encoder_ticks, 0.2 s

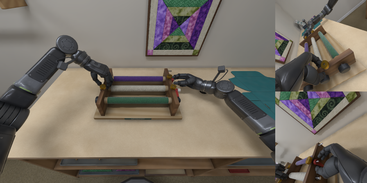R joints 53 52 -42 81 129 -40 24, 610 -211 94, -1 99 -14, 99 -1 -15, 27, tips 15 26 124, 24 68 126, 6 68 125, -10 40 66, -21 40 59. L joints 83 37 -53 77 101 -91 -51, 553 168 106, 0 -1 -100, -2 100 -1, 11, tips 14 -35 123, 22 -62 126, 8 -62 126, -10 -43 56, -22 -42 50. Torso joints 196. Base. Head 0 36. Camera 153 -2 462, 71 0 -70, 0 -100 0
2651,2641,1572,2973,3513,1594,2316,27,15,26,124,24,68,126,6,68,125,-10,40,66,-21,40,59,2991,2469,1448,2923,3198,1016,1472,11,14,-35,123,22,-62,126,8,-62,126,-10,-43,56,-22,-42,50,196,0,0,2048,2047,2461

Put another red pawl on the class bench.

2652,2636,1564,2984,3502,1608,2327,12,15,36,124,24,61,125,6,58,125,-10,40,66,-21,40,59,2991,2470,1448,2924,3196,1015,1473,0,21,-71,103,19,-37,115,6,-45,117,-10,-43,56,-22,-42,50,196,0,0,2048,2047,2461
